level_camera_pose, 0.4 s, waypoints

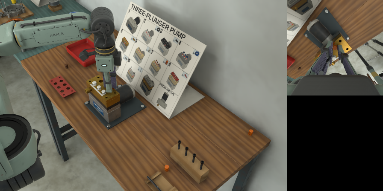R -124 682 769, 0 100 0, -6 0 -100, 14. Base. Camera 826, -1 69 72, 100 1 0
R469671442500600500494500400014 B500500500

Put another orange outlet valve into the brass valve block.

R470668441500600500494500400027
